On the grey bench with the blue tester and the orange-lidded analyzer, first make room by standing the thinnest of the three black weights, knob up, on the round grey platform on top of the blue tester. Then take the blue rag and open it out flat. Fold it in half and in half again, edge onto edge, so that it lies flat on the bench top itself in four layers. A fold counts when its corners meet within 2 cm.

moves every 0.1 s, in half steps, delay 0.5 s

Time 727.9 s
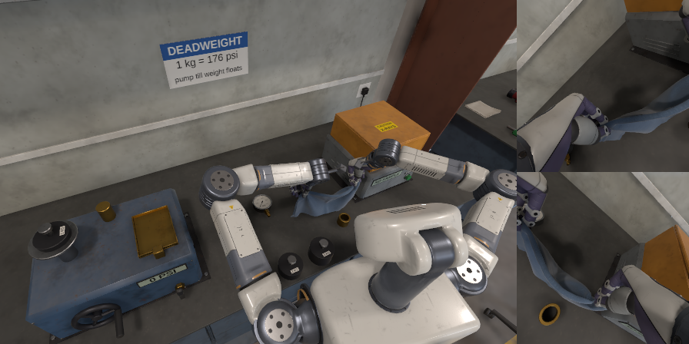C546 R594705434507598484460518590000t517542626i522552626m508551627r488547622l472549609e674656381 L541707417505599487531486406000t515459625i522448626m504450625r487453621l472451609e470639368

hold
hold
L500500498
hold
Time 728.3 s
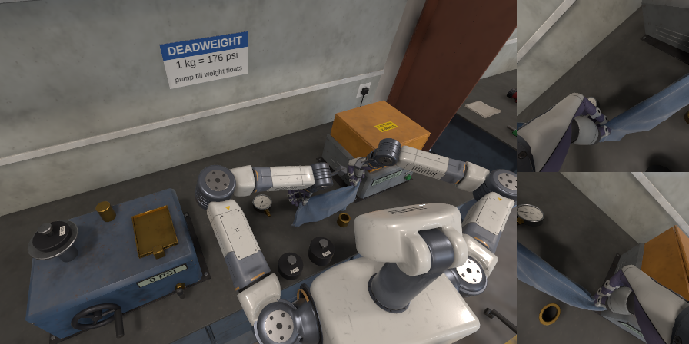C546 R594705434507598484460517590000t517542626i522552626m508551627r488547622l472549609e674656381 L539705410507599485541483410000t515459625i522448626m504450625r487453621l472451609e469637367

hold
hold
hold
hold
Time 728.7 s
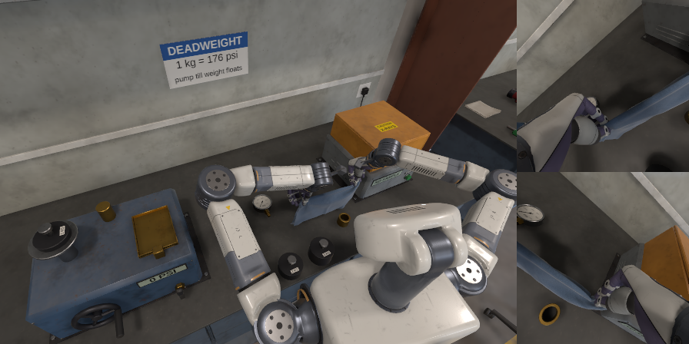C546 R594705434507598484460518590000t517542626i522552626m508551627r488547622l472549609e674655381 L540706410507598484541483410000t515459625i522448626m504450625r487453621l472451609e469638367

hold
hold
hold
hold
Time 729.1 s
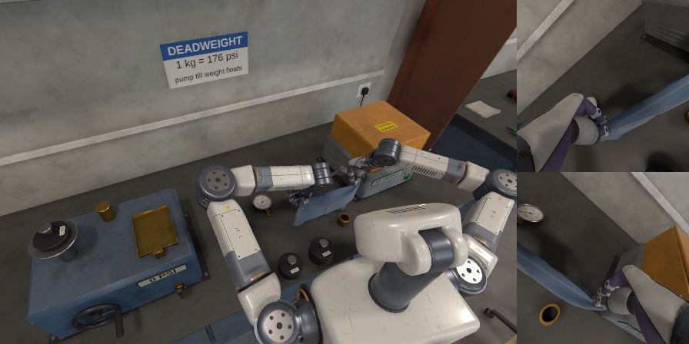C546 R594705434507598484460518590000t517542626i522552626m508551627r488547622l472549609e674656381 L540706410507598484541483410000t515459625i522448626m504450625r487453621l472451609e469637367

hold
hold
hold
hold
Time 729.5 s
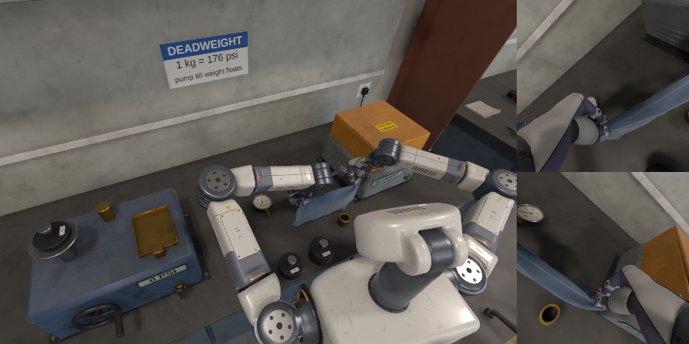C546 R594705434507598484460518590000t517542626i522552626m508551627r488547622l472549609e674656381 L540705410507598484541483410000t515459625i522448626m504450625r487453621l472451609e469637367

hold
hold
R496500509 L497498508
R492500519498500500500e483488513 L492498519498500500500
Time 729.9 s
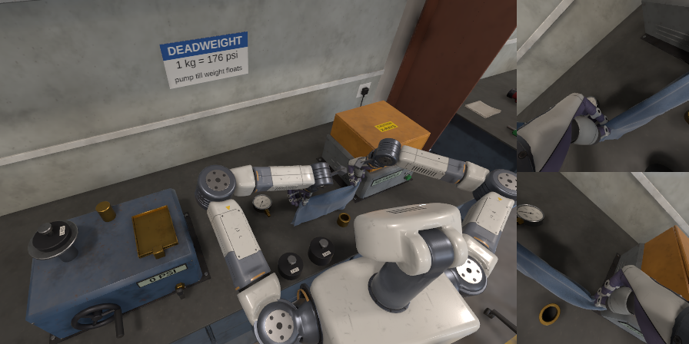C546 R594705434507598484460518590000t517542626i522552626m508551627r488547622l472549609e674656381 L540705410507598484541483410000t515459625i522448626m504450625r487453621l472451609e469637367

R486506530494500497500e473490524 L486506532494500497500
R483512540491500496500e464496532 L481516539491500496500
R480526545487500494500e454502538 L478526545489500494500
R480536545487500494500 L480534545487500494500
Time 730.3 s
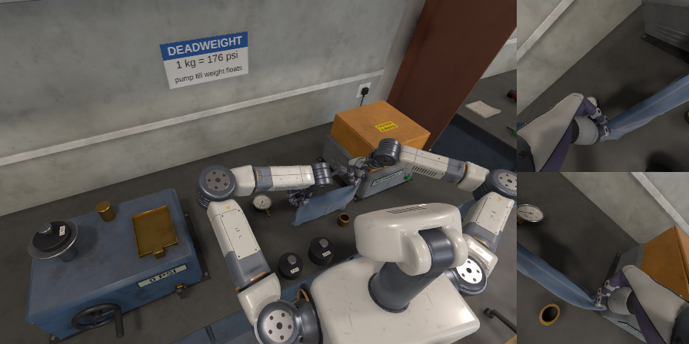C546 R594705435507598484460518590000t517542626i522552626m508551627r488547622l472549609e674655382 L539705410507598484541483410000t515459625i522448626m504450625r487453621l472451609e469638367

R480542543487500494500 L480540543485500493500
R480542543485500493500 L480540543485500493500
R482544545483500493500 L480544545485500493500
R479548547483500493500 L479548547485500493500
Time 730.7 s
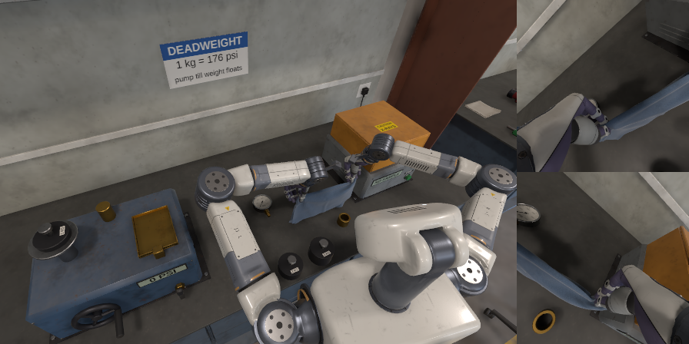C546 R591707441509597478460524589000t517542626i522552626m508551627r488547622l472549609e667654387 L536708417510597479540477411000t515459625i522448626m504450625r487453621l472451609e468641368

R479552547483500493500 L479552547483500493500
R479554547483500491500 L479554549483498491500e521544516
R479554547483500491500 L479554547483498491500e531542520
R479554549483500491500 L477556547483500491500
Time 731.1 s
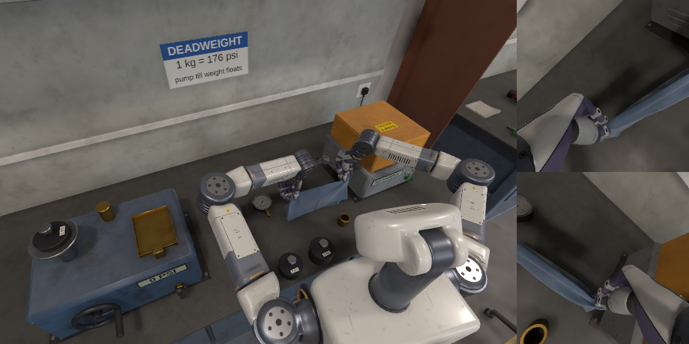C546 R587715450514594468462535585000t517542626i522552626m508551627r488547622l472549609e656657395 L533716425514594468539465414000t515458625i522448626m504450625r487453621l472451609e468649370

R479556549483500491500 L477554547483500493500
R479554549485500493500 L477552549485500493500
R480546545491500496500 L480546545491500496500
R485538540496500497500 L483540540
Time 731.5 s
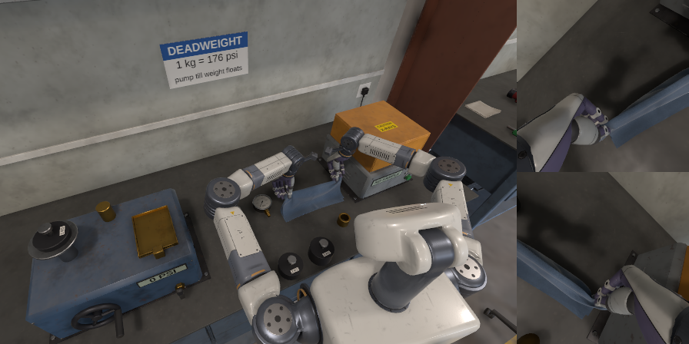C546 R583726459519588456464548580000t517542626i522552626m508552627r488547622l472549609e641662402 L529726435520588457537453420000t514458625i522448626m504450626r487453621l472451609e473658374

R488528532 L486528530
R492520521 L490518523
R496510511 L494510513
hold
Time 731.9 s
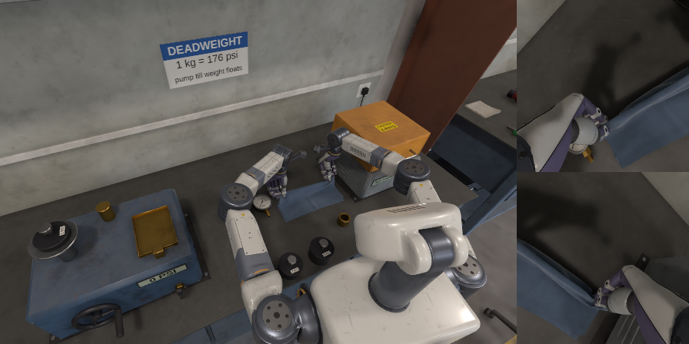C546 R579736468523582447466558574000t517542626i522552626m508552627r488547622l472549609e618670406 L524736444524582448534443425000t514458625i522448626m504449626r487453621l472451609e483668377

hold
R502500500
hold
Ri496474487
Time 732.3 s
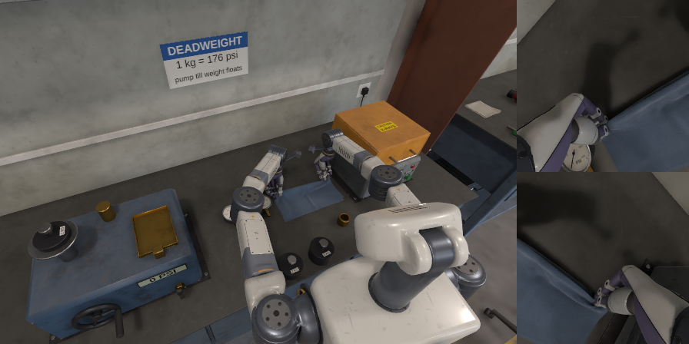C546 R577740472524582447466558574000t517542626i522552626m508552627r488547622l472549609e602675405 L522741448524582448534443425000t514458625i522448626m504449626r487453621l472451609e489672379

Rt503536482i497479490m497489493r500503500l500502501 Lt505468482i497520490m500508495r500497501l499497500
Rt500514493i499497498m496501497r499511501l499510501 Lt502489494i499505497m500497498r500491501l498489501
Rt498490498i499510499m496511498r500516501l499516501 Lt501510499i499489500m500488500r500487500l499483501
Rt499484499i499514499m497511498r500518501l500518500 Lt501515500i499489499m501488499r500485500l500486500
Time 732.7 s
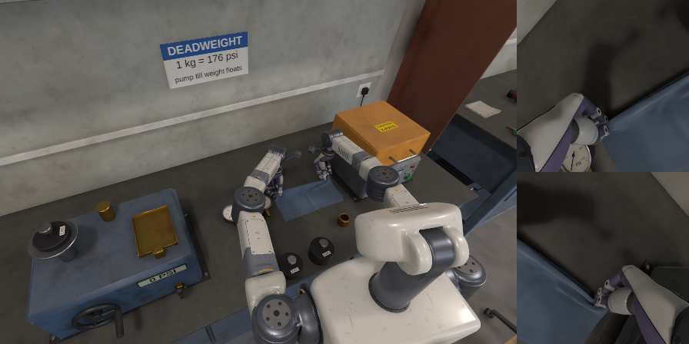C546 R577741473524582448466558575000t517542626i522552626m508552627r488547622l472549609e602675405 L522741448523582448534443425000t514458625i522448626m504449626r487453621l472451609e489672378

Rt500481499i499515498m498514499r500510499l501511499 Lt501518501i499485499m500486500
Rt500489500i500509500m499507500r500505499 Lt500511501i500491499m500493500r500492500l501495499
Rt500497500i500502500 Lt500503500i500496500
Lm500497501r500498500
Rm501501501 Lt500499500m500497501
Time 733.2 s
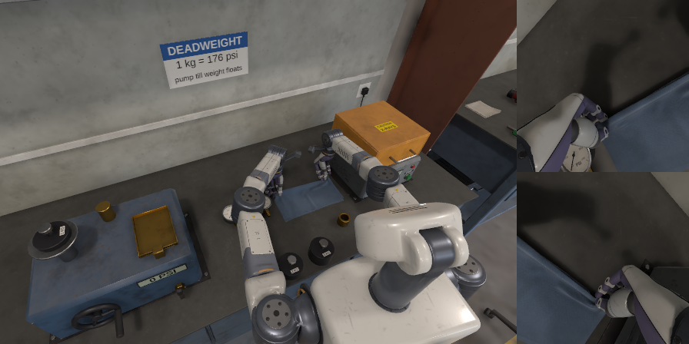C546 R577740473524582448467558575007t515537624i521559625m504560625r487562623l471564610e602675405 L522741448523582448534443425008t515463623i521441626m504440625r487441621l471436610e489672378

Ri500499500 Li500501501m500497502
Rm501502501
hold
R497502506504500503500m500502501 L497504504502500500500m500497501
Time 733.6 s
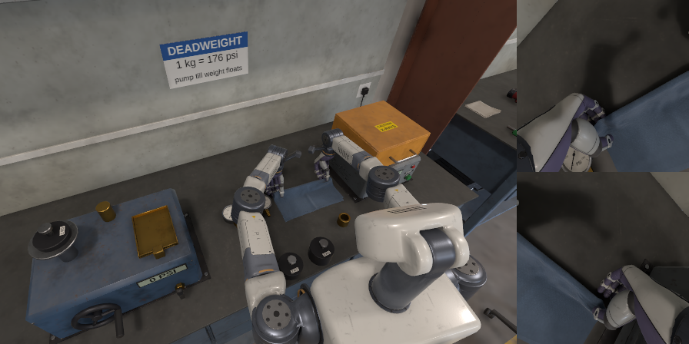C546 R577740473524582448467557575025t515527624i521567625m504566625r487567622l472569609e602674405 L522741448523582448534443425024t515473624i521433625m504435624r487433622l472432609e489672378

R496502511508500503500 L494502511508500503500
R492500521515500507500 L490500521515500507500i500499500m499496501
R489498528523500510500 L489498528523500510500
R488492532528500513500 L486494530528500511500
R489486528530500514500e571482503 L487488528530500514500m500498500e475472493
R490470521532500514500m500499499e577472502 L490472521532500514500m501501499
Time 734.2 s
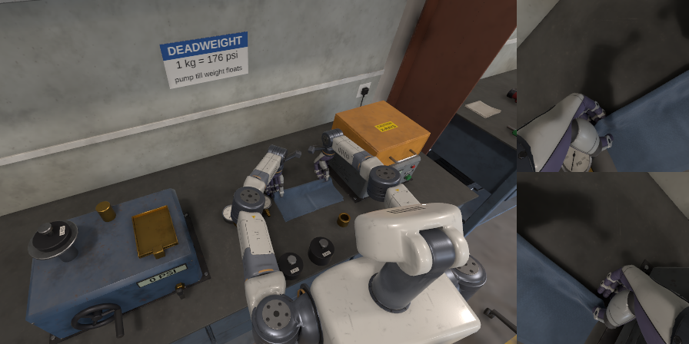C546 R576740474523584450466555576024t515527624i521566625m504566625r487567622l472569609e604674405 L522741449523584450535445424024t515473624i521435626m504434626r487433622l472432609e489671378

R494454511534500516500e590464498 L496452511534500514500m501502499
R503444492532502516500 L503444492530500514500m500502499
R510448465526502513500 L514448468526500513500m500502500
R520460437521502510500 L527460442521500510500
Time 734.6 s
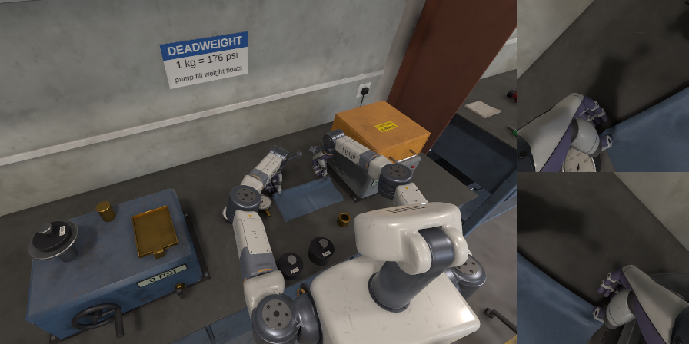C546 R574739480516592465462538584025t515527624i521566625m504568626r487567622l472569609e615672406 L519740455516593466538462416026t515473624i521434626m503431626r487433622l472432609e484668378

R526472413515502507500 L537472421515500507500
R530482400511502506500 L541482410511500504500e476460485
R531484398509502506500 L543484408509500504500e484460487
R528486412507502505500 L537486419508500503500e495470493
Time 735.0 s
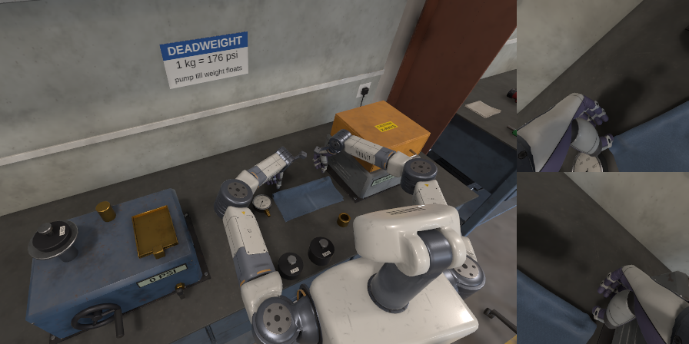C546 R574730480507599486461516591025t515527624i521566625m504566625r487567622l472569609e635665404 L519731455506599486541484410025t515473624i521434626m504433625r487433622l472432609e477658375

R523490431506502503500 L528492438506500503500e499482496
R511494459 L516494466
L506500487
hold
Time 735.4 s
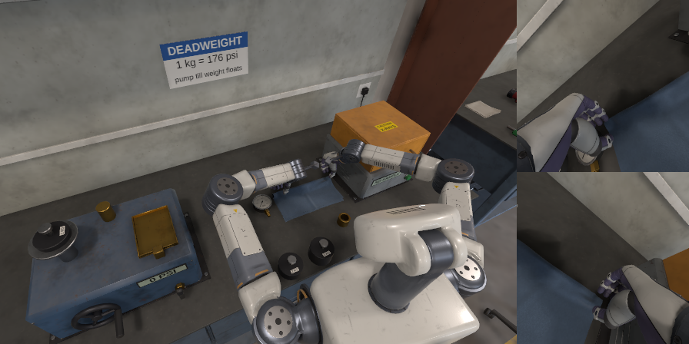C546 R580725460502600497462504592025t515527624i521566625m504566625r487567622l472569609e656659396 L527725437502600497541496409024t515473624i521434626m504434625r487433622l472432609e471649372

hold
L500500500
R502506498 L500506498
R502524498500502500500 L500524500
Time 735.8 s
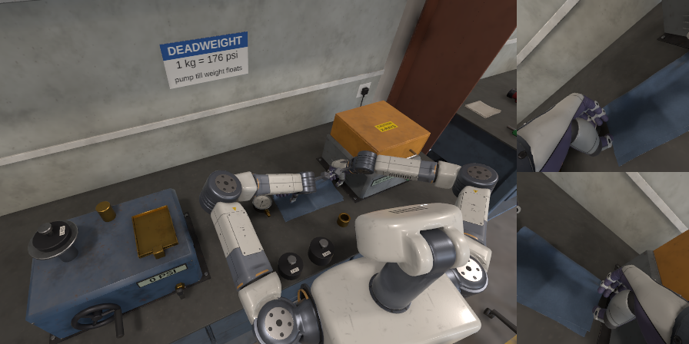C546 R583724452501600499463501593025t515527624i521566625m504566625r487567622l472569609e663659391 L530724431501600499541499409024t515473624i521434626m504434625r487433622l472432609e471647371

R504546501500504500500 L500546502
R504566503500504500500 L499564504
R504572503500504500500 L499570504e510536510
R502560500 L498560502
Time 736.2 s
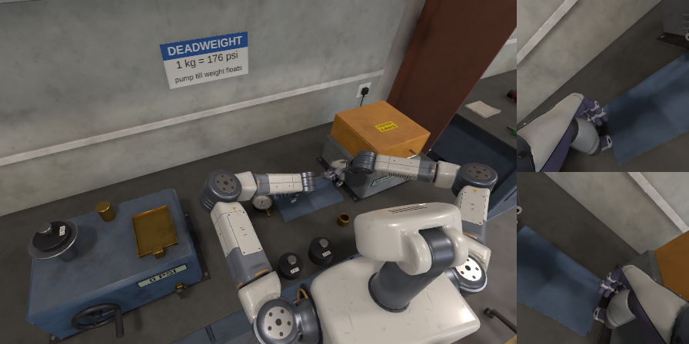C546 R583724453501600498463502593025t515527624i521566625m504566625r487567622l472569609e663659391 L530725431501600499541499409024t515473624i521434626m504434625r487433622l472432609e471647371

R500542498 L500544500
R499526496 L501528496
R499516494 L501516494e498524502
R500506490 L502506490e490526498
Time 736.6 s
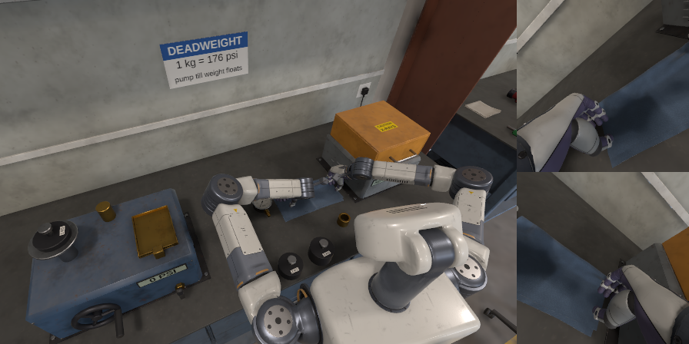C546 R583736453501600498465502594025t515527624i521566625m504566625r487567622l472569609e662664392 L530736431501600498541498409024t515473624i521434626m504434625r487433622l472432609e472653373

R501502486 L503502484e487518496
R501500484 L504502480e492508497
R499500484e505498497 L503502482i500500499
R500498488t500502500r500495500l500495500e502494498 L503502486
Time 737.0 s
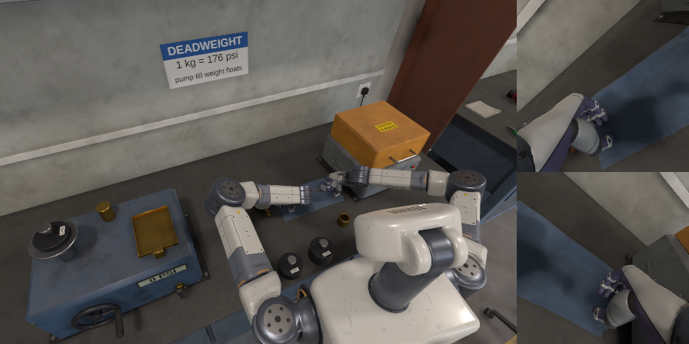C546 R583742452501600498465502594025t515527624i521566625m504566625r487567622l472569609e661667392 L530742431501600499541498409024t515473624i521434626m504434625r487433622l472432609e473658374

R499500492t500507499i500497500m500499500 L502502490
Rt500500501i500500501m499500500r500499500l500499500
Rt500498500r500504500l501504500 Lm500499500
R500500500i500501500 Li500500501
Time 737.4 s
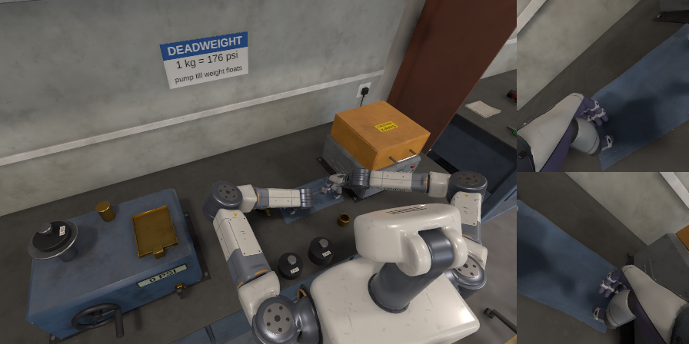C546 R583742449501600498465502594025t515527624i521566625m504566625r487567622l472569609e663668392 L531742428501600499541499409024t515473624i521434626m504434625r487433622l472432609e471660373

Rl500503500
Rm501500500 Lt500498500i500499500r500505500l500505500
R500494500 L500498500t500493499i500502499m500502500r500506500
R500490500 L500492500t501490498i500504499m500503500
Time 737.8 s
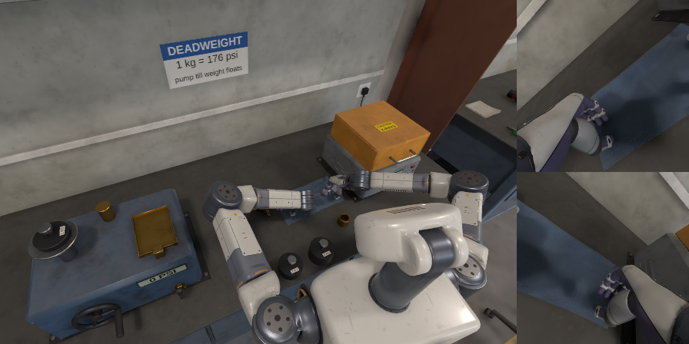C546 R583742448501600498465502594022t515529624i521566626m504566625r487564622l472566609e663667391 L531742426501600499541499409024t515473624i521434625m504434625r487433622l472432609e471660373

R507488497502504500500 L502488488502502502500t501493498i500503499
R518490491508508503500 L505488470508504503500t500505501i500498501m500499500r500499500l501499500
R527494487509510504500 L508494457511504504500r500494500l501495500
R527500485511510504500 L507500452511504504500
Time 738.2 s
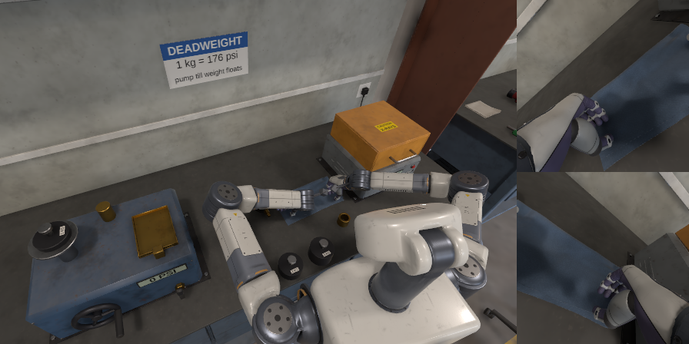C546 R583742448501600498465502594024t515527624i521566625m504566625r487567622l472569609e663667391 L531742426501600499541498409020t515469624i521435625m504434625r487438622l472436609e471660373

R518508489 L506508467m500499500r500496500l500496500
R507514495 L503514484502502502500
R500514500500500500500 L500516498
R500512502 L500512500
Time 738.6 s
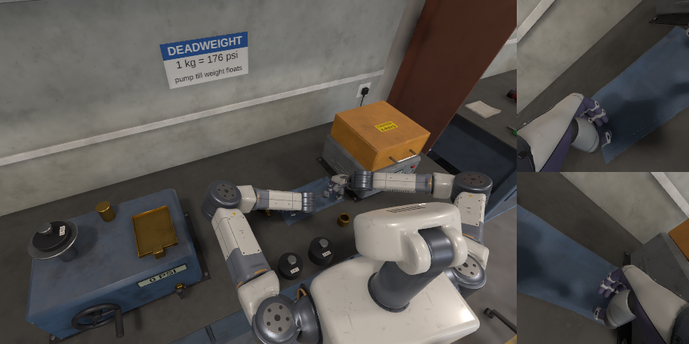C546 R586740447499600502469498595024t515527624i521566625m504566625r487567622l472569609e667667389 L532740422499600503540503408020t515470624i521434625m504435625r487437622l473435609e470658372

R500508500 L500508500
hold
hold
Rt500500501 Lt500502500
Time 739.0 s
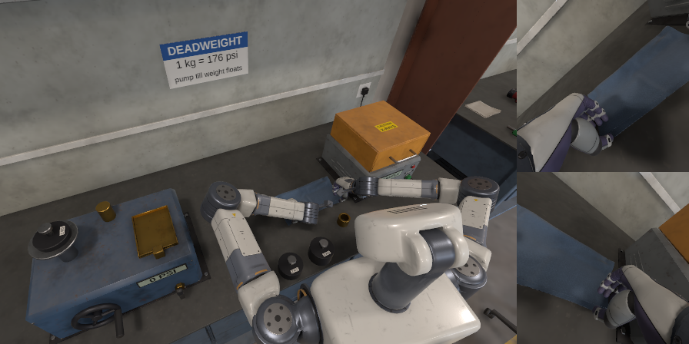C546 R588742446498600505472494596024t515527624i521566625m504566625r487567622l472569609e669669387 L532742418497600506538507408024t515472624i521434626m504434625r487433622l473431609e470660373

hold
Rt500504500i500495500m500496500r500495500l500495500 Lt500496501i500506500m500505501r500505500l500505500
Rt500505500 Lt500497501m500505500
R500506500498500500500t500505500i500495500m500496500r500495500l500495500 L498508500i500506500m500505500r500506500l500505500
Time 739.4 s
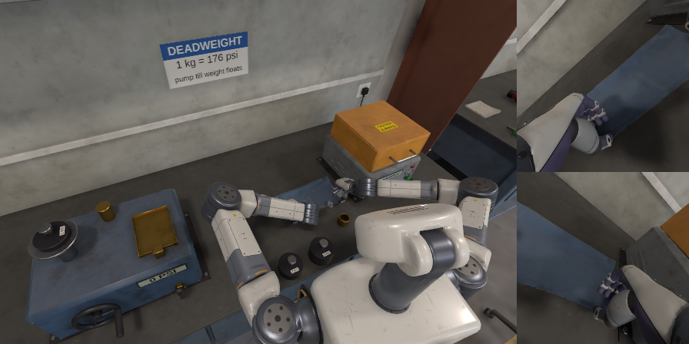C546 R588742445498600506472494596023t515528624i521566625m504566625r487567622l472569609e669669387 L533742417498600506538506408023t515472624i521434626m504434625r487433622l473431609e470660373

R500506500t500503499i500499499m499500500r500494500l500494500 L498508498t501496499m500502499r500505500l500505500
R502504498t502518494i499491497m500496498r500494500l500494500 L499508496t502483495i499509497m500505498r500507500l500507500
R503504496t504529487i499485494m500492497 L501508496t503471488i499515494m500508497
R503502496t504529487i499484494m501491497 L501506496t504470486i499517493m500509497
R501500496t502517492i500490496m500494498 L503504494t503479490i500513495r500502500l500502500
R501502496t502510496i500491497r500499500l500499500 L501504494t502484493i500512496r500502500l500502500
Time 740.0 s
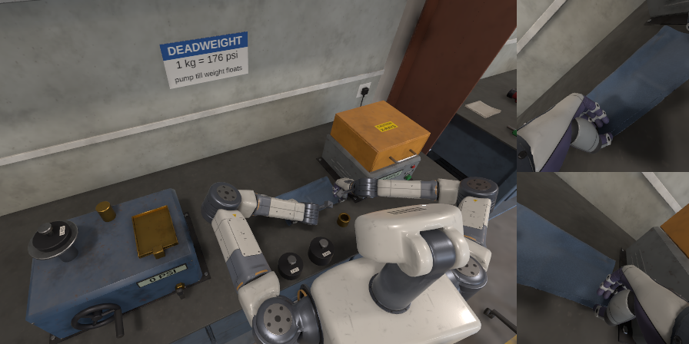C546 R588742445498600505472495596015t515531624i521561625m504562625r487562622l472564609e669669387 L533742417498600506538506408015t515469625i521440626m504439625r487439622l472436609e470660373

Rt502505498i500493498m500499500r500498500l500498500 Lt502488495i499511496m500502499r500503500l500502500
Rt501500501i500495499m500500501r500497500l500497500 Lt501493498i499509498m500501501l500503500
Rt500484506i500505502m500505503r500505500l501505500 Lt500497499i499506498m500500501r500502500
Ri500506501l500506500 Lt500500501i500505499m500499501
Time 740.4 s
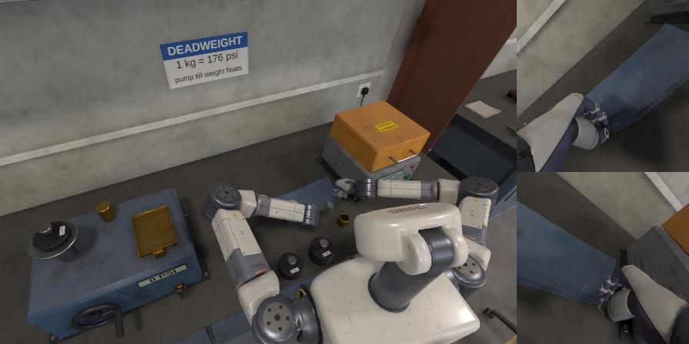C546 R589743444499600505472495596000t516549618i520555623m504556623r487557622l472559609e669669387 L533743416498600506538507408000t516456621i520444624m504445623r487445622l472443609e470661373

Ri500507502 Lt500501501i500504499r500502500l500502500
Ri500507501m500503501l500502500 Lt500502501i500503499m500499501
Rt500496501m500503501 Lt500503501i500502500
R500502502 L500500502500500500500
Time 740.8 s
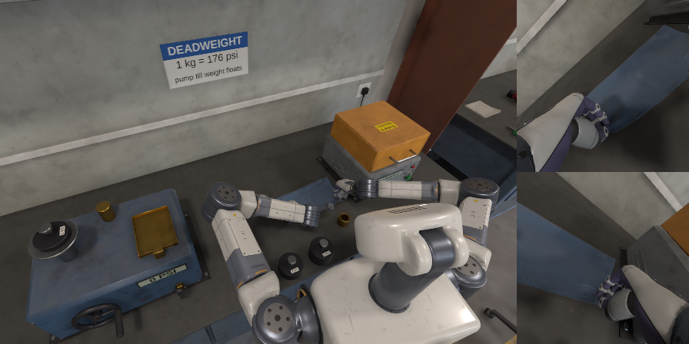C546 R589743444499600505472495596000t515548620i521555624m504556623r487554622l472556609e669669386 L533743416497600506538507408000t516456621i521444625m504446624r487448622l472446609e470661373

Rt500496501
Ri500499500 L500502502
R500502500t500496501i500497500 Lt500499500r500501500
Rt500496500
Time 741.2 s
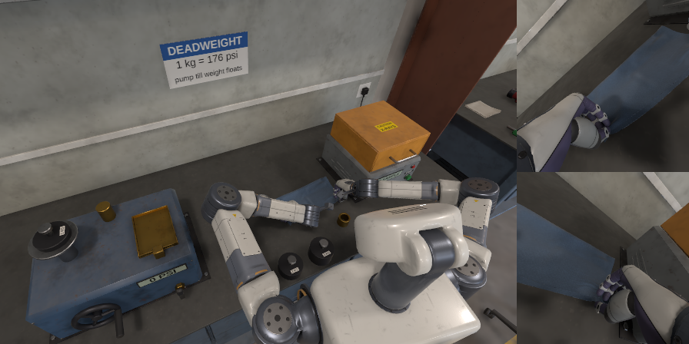C546 R589743444499600505472495596010t515536624i521562626m504560625r487561622l472563609e669669386 L533743416497600506538507408000t516458623i521445625m504445624r487449622l472448609e470661373

Lt499500500
Ll500501500
Lt499501501
Rt500499500m499500500 Lt500501501
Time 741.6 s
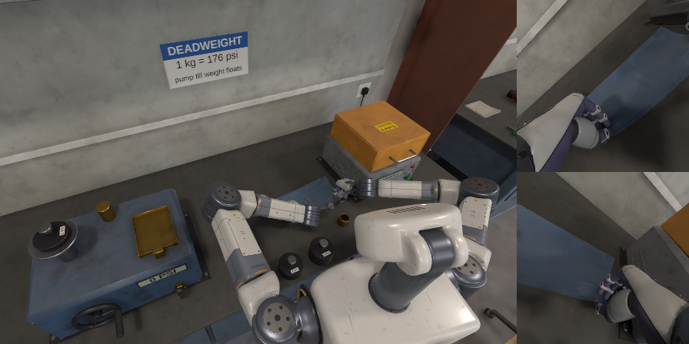C546 R589742444499600505472495596013t515534624i521563626m504561625r487561622l472563609e669669386 L533743416497600507538507408000t516460623i521446625m504445625r487450622l472448609e470661373

R500498500
R500492500t500500501m500499500 L500500500m500501500r500501500
R502482500t500501500 L500498500
R502472500t500502500 L500494500
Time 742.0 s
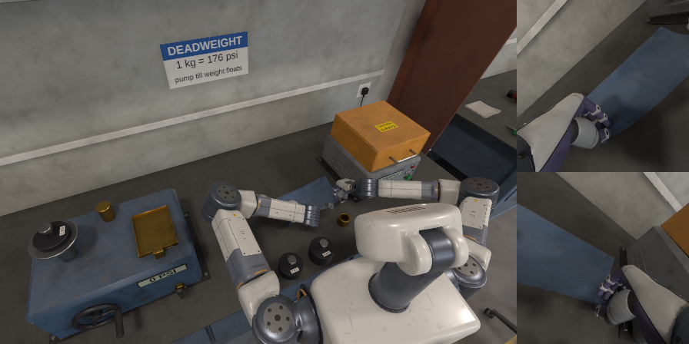C546 R589742444499600505472495596015t515531624i521561626m504561625r487561622l472563609e669669386 L533743416497600506538507408000t515460624i521446625m504445625r487451622l472449609e470661373

R502466498 L500492500l501501500
R501466496 L500492500
R501470496t500501500 L500494500t500504500i500495500m500495501r501492499l501493500
R500478498 L500494500l499488501
R500486500 Lt500504500i500495500r500492500l499490500
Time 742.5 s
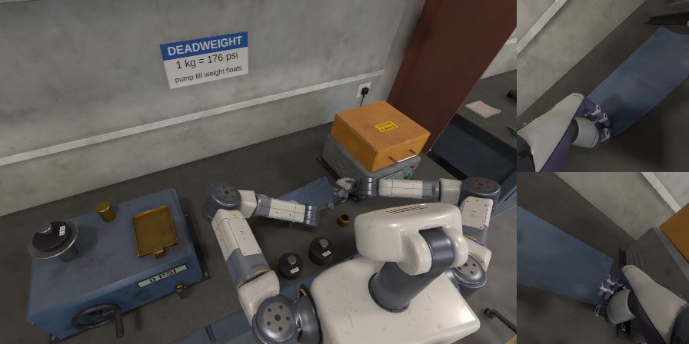C546 R589740444499600505472495596014t515532624i521561626m504560625r487561622l472563609e670668386 L533742416497600506538507408000t515461624i521447625m504446625r487451622l472449609e470660373

Lr500494501l500495500
hold
Lr500498500
hold
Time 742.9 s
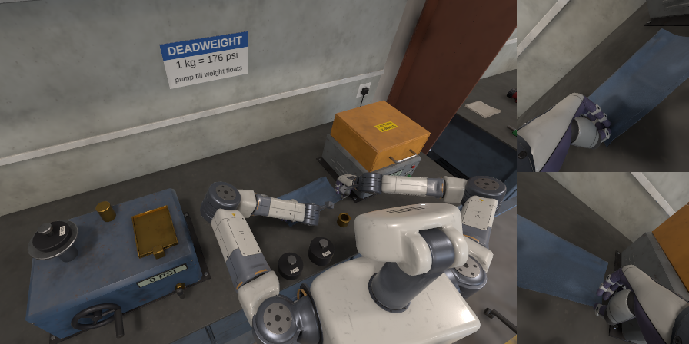C546 R589733443499600505472495596012t515533624i521561626m504560625r487561622l472563609e671666385 L533741416497600506538507408005t515463624i521443625m504443625r488446621l473444610e470660372

Rt500493500i500506500m500507500r500507500l500507500 L500500500500502500500t500507500i500493500m500493499r500493500l500493500
R499504504500502500500i500507500 L500498500498506500500t500508500i500492500m500491499r500491500
R499508508500504500500 L498496500498512500500l500493500
R497514514498508500500 L498494502496520499500t500504500
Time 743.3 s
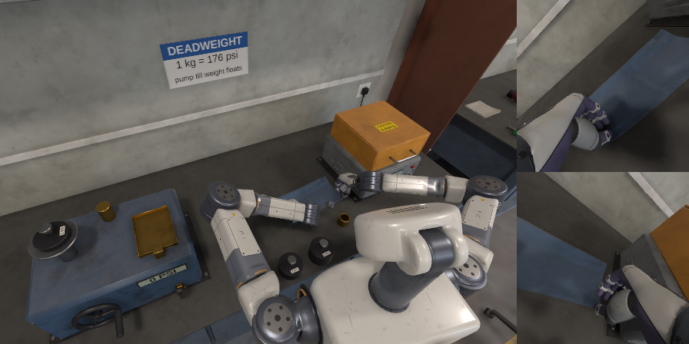C546 R589733443499600505472495596012t515533624i521561626m504560625r487561622l472563609e671666385 L533741416497600506538507408009t515465624i521441625m504441626r488441622l473439610e470659372

R497516518496510499500 L496494501496528499500
R495518517496512499500 L496494501494530499500e469482482
R497518518498512500500e479502516 L494496499494528497500
R498522512498508500500 L496502499496520497500
R501520508 L498508500498512500500
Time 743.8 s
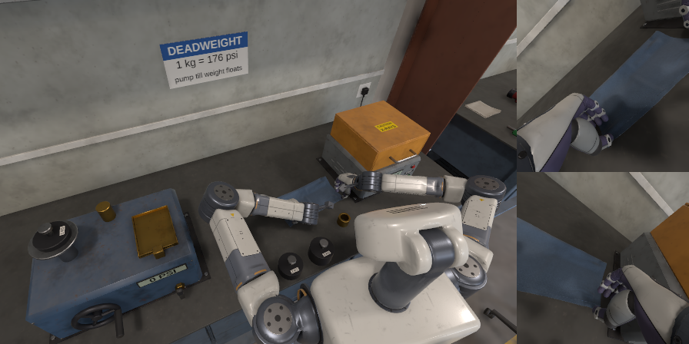C546 R589734445499600504475496597026t515527624i521567626m504567625r487568622l472570609e670666386 L533740416498600505531505405025t515473624i521433625m504433625r488432622l473431610e468658371

R500524500 L500514498
R500520500 L500514500
R500516500 L500514500
R500512500 L500512500
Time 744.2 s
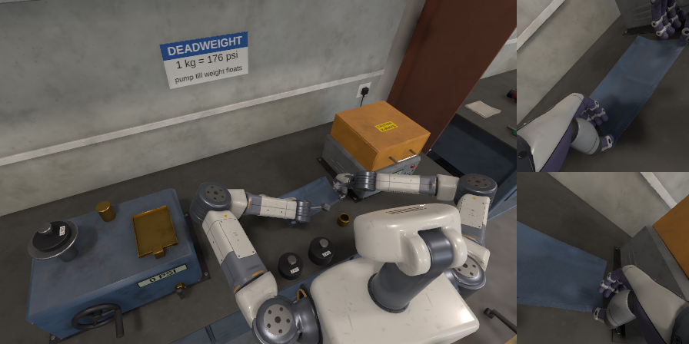C546 R588738448499600502482498598026t515526624i521568626m504567625r487568622l472570609e667667389 L532739416500600502513502401026t515474624i521433625m504432625r488432622l473431610e462656368

R500510500 L500510500
R500508500
L500506500
hold
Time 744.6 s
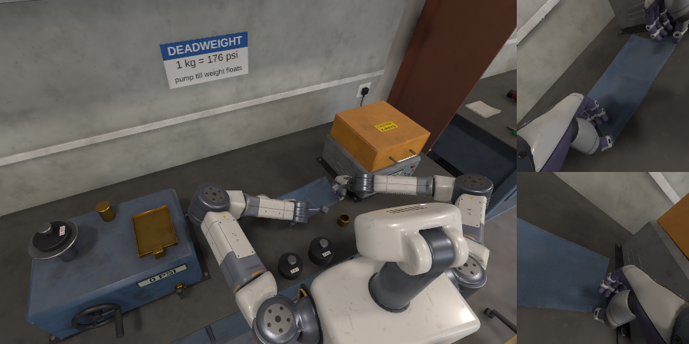C546 R588742448499600502482498598026t515526624i521568626m504567625r487568622l472570609e666669389 L532742416500600501511501401026t515474624i521433625m504432625r488432622l473431610e462657368

Li500499500
Lm500500501
hold
Ri500499499m500501500
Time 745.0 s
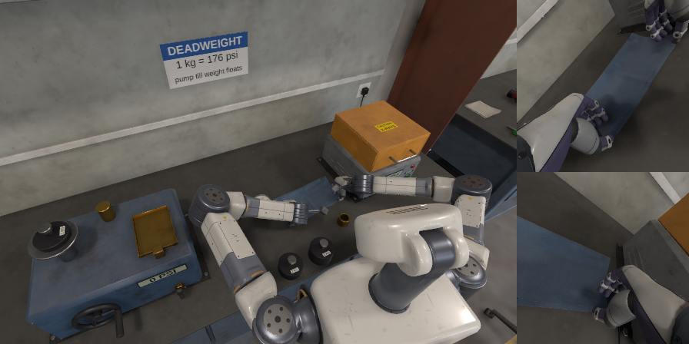C546 R588742448499600502482498598026t515527624i521568626m504567625r487568622l472570609e666669389 L532743416500600502511502401026t515473624i521433625m504432625r488432622l473431610e462658368

Rt500499500 Li500501500m500501500l500501500
Li500507500m500508501r499508501l500510500
Ri500501500
Li500507500m500509500r500509500l500509500
Li500507500m500506500r501507499
Rt500501500r500495500l500495500
Rt501506499i500498500m500499500
Rt501511497i500495499m500497499
Rt501513497i500494499
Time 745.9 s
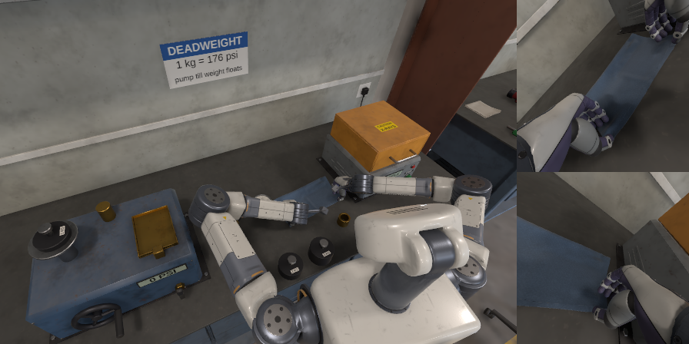C546 R588743448499600502482498598026t515526624i521567625m504567625r487568622l472570609e666669389 L532742416500600502511502401019t515474624i521439625m504440626r487438623l472439610e462658369

Rt500507498i500496499r500499500l500499500
Rt500501500i500499500r500499500l500499500
Rt500496502i500501501m500500501r500498500l500498500 Lm500499500
Rt500495502i500502501
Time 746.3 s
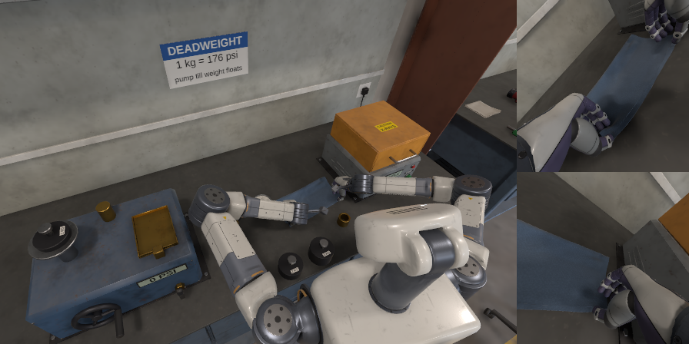C546 R588743448499600502482498598023t515529624i521567625m504567625r487564622l472565609e666670389 L532742416500600502511502401014t515474624i521444625m504445625r488444622l472442610e462658369

hold
Rt499497501r500498500l500498500
Rm500500501
R502500500t499497501r501500500l501500500 L500502500t500502500i500484500m500484500r500488500l500490500
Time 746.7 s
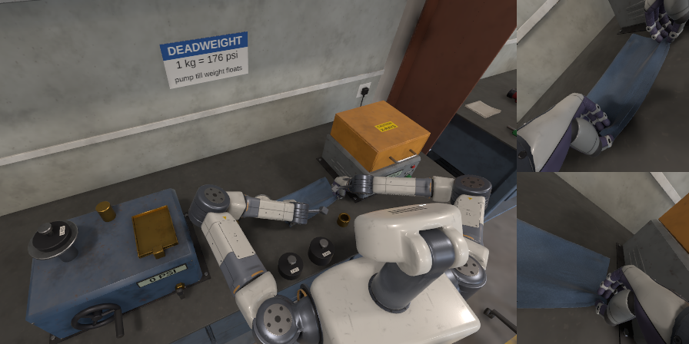C546 R588743448499600502482498598012t516536622i521563624m504564624r487562622l472564609e665670389 L532742416500600502511502401014t515474624i521444625m504445625r488444622l472442610e462658368

R502492500t500495501i500503501m500502501r500505500l500505500 L500494500t500503500i499481499m500481500
R500480500t500493501i500505501m500505501r500509500l500509500 L500480502i499481499m501481500r500488500
R498466500t500493500i500505500m500505500r500509500l500509500 L500464502i500493499m500493500l500493499e497472495
R495446503500494500500 L497444504500494500500i500502500m500502500e497460493
R488422512498482498500 L494424509498482500500i501505501m500505500e505452495
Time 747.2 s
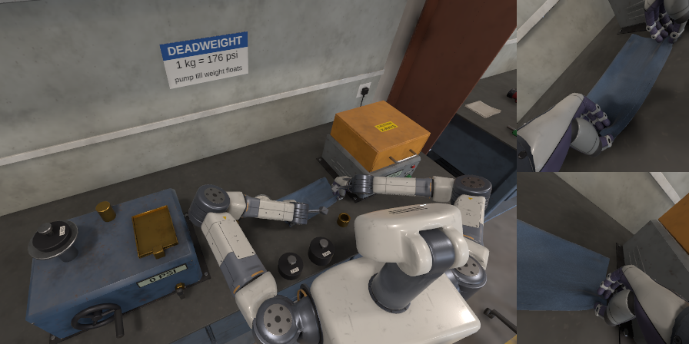C546 R588743448499600502482498598016t515533624i521564625m504564625r487560622l472561609e666669389 L532742416500600502511502401016t515474624i521442625m504442625r488442622l472440610e462658368

R481418515498476498500t500499500 L494420513496476499500t500499500m500505500e507452495
R481428515498476500500 L495430515498476500500
R488456510498482500500 L496454509498484500500i500501500
R495478505
